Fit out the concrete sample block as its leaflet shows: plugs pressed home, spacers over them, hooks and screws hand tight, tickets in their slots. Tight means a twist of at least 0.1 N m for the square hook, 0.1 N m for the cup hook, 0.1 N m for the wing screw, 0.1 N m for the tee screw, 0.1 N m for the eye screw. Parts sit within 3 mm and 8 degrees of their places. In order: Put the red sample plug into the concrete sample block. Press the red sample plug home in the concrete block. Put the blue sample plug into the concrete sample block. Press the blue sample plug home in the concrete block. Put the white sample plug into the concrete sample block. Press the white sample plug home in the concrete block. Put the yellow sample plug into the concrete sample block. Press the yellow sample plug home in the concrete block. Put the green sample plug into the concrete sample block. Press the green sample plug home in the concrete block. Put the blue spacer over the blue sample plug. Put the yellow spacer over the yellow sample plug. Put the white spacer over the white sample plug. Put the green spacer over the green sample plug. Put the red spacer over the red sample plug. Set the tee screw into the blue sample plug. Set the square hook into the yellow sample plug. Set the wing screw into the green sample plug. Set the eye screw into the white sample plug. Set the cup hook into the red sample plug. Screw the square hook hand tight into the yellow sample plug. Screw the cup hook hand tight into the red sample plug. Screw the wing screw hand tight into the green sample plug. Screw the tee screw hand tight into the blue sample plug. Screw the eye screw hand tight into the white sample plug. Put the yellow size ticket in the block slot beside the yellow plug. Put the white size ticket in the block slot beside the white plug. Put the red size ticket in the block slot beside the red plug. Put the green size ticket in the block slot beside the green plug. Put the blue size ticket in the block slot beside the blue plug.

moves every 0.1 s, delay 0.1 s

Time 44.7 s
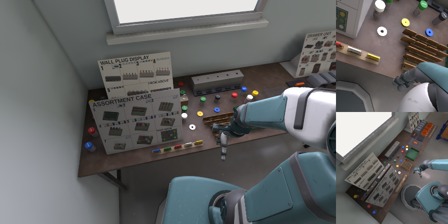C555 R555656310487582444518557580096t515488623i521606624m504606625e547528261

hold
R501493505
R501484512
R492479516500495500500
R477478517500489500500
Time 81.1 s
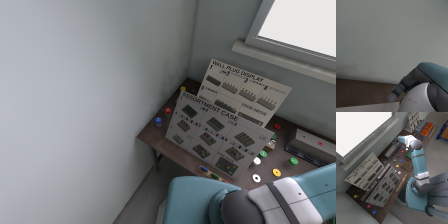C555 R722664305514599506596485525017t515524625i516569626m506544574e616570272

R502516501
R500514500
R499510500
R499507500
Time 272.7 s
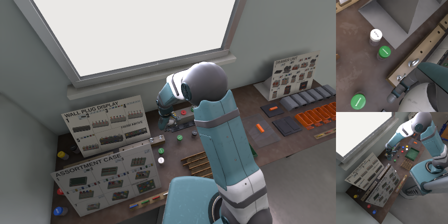C555 R502687355556580523431560459014t515526624i515567625m506543574e515559310

R485501492489472498500
R484501494489472498500
R483501495489472499500
R481501495488472499500
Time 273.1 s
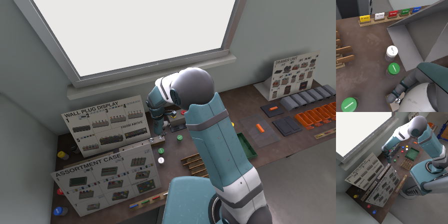C555 R494688352546583532458552425014t515526624i515567625m506543574e509563310

R481502495487472500500
R481502496487473501500
R481502496486473501500
R482501497485473501500
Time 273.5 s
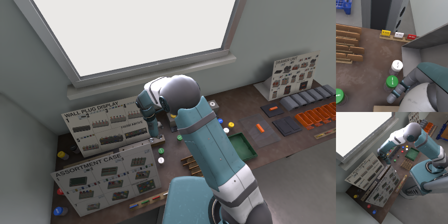C555 R485688350532589532495535407014t515526624i515567625m506543574e502570311

R482501497485474502500
R481501498484475503500
R480502498484475503500
R482507498485478503500
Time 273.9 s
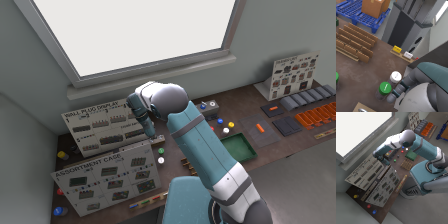C555 R477689349518597519532513406014t515526624i515567625m506543574e496579313

R485513499487482503500
R491518499492490502500
R496519500
R499512500
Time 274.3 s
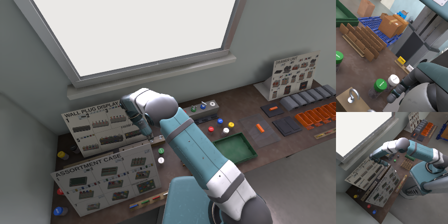C555 R471695348511599506551499414014t515526624i515567625m506543574e492590314

hold
hold
hold
R503509498
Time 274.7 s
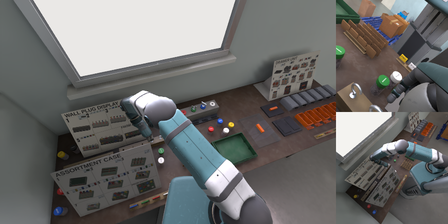C555 R471697348511599507551500414014t515526624i515567625m506543574e492590314

R505519496
R504521497
R502517499
R501510500
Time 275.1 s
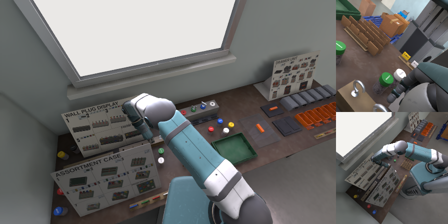C555 R472704347511599506551500414014t515526624i515567625m506543574e491595315

hold
hold
hold
hold
Rt500504500i500495500
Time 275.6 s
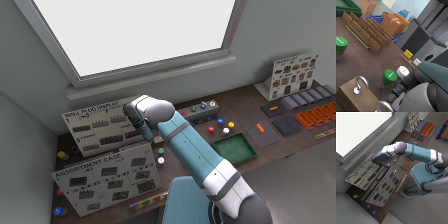C555 R472706347511599507551500414014t515526624i515567625m506543574e491595315

hold
Rt500504500i500495500
Rt500504500i500495500
Ri500495500
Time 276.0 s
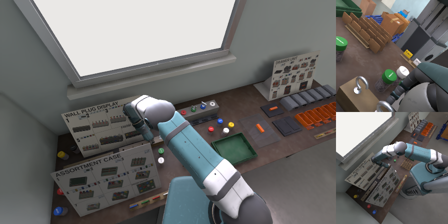C555 R472706347511599507551500414007t515531624i515561626m506543574e491595315

Rt500504500i501494500
Rt500504500i501494500
Rt500504500i501494500
Rt500504500i501495499
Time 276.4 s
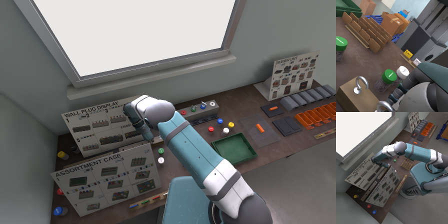C555 R472706347511599507551500414000t515535624i516554626m506543574e491595315

Rt500504500i500496499
R500498500t500504500
R500496500t500505500
R500491501t500501500i500499500
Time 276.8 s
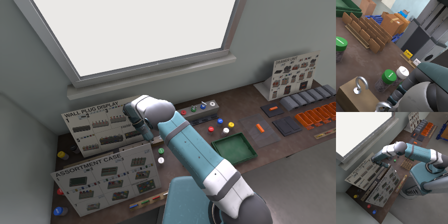C555 R472705347511599507551500414000t515539625i516552626m506544574e492595315

R500486501t501504498i501495498m500500499
R500481500t501506497i502492497m500500497
R500477500
R500478500t501507498i501494498m500500497
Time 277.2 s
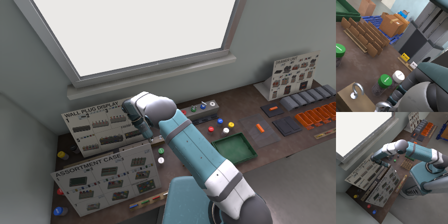C555 R472698347511599507551500414000t515539624i518550625m506544572e493589314

R500483500m500500497
R500490501m500500497
Rm500500497
Rm500500497
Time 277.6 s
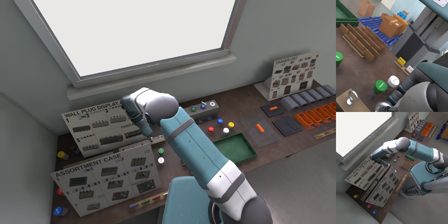C555 R472693347511599507551500414000t515540624i517551625m506544568e493586314

Rm500500497
R500498499
R503489500502503499500m500501498
R507478501505507498500
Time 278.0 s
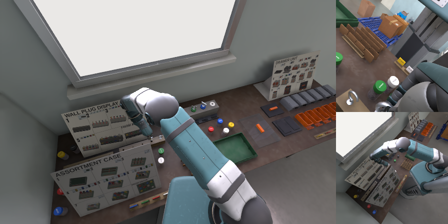C555 R473691347512599507549501413000t515540624i517551625m506544565e494584313

R512466502508512498500
R515458504511515498500
R518460506513520497500
R520468509514524496500
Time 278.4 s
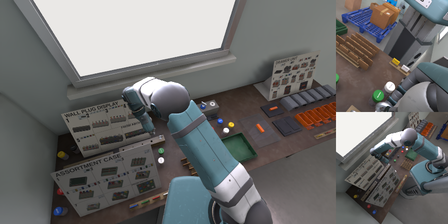C555 R479675350518596520528514405000t515540624i517551625m506545564e501568309

R521477511515526497500
R521485512514527497500
R520492511514527497500
R519498512513527498500
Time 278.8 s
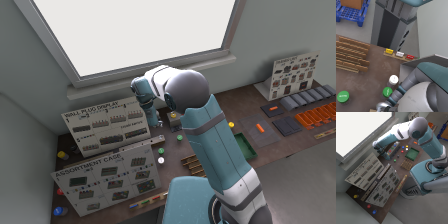C555 R489668355533589530490535407000t515540624i517551625m506545564e509559307

R518502514513528498500
R517504516512528499500
R518503517512528499500
R519502518511528500500
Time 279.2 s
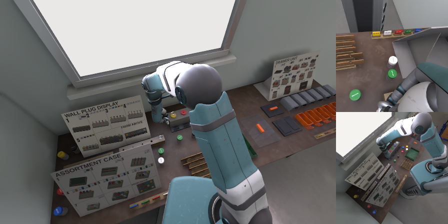C555 R497669362548583528455551427000t515540624i517551625m506545564e515557308

R519501519511528500500
R519501520511529501500t500505499i500495499
R519501520510529501500i500494498
R520500520510528502500t501506498
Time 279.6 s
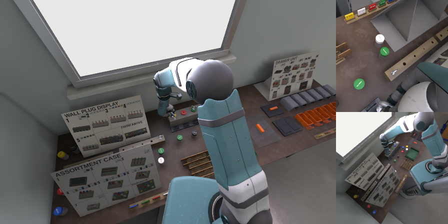C555 R506669370558580517429560462000t515539624i517551625m506545564e521556311

R521499521510528502500
R522498522509529503500
R523499524509529503500
R525500524509529504500
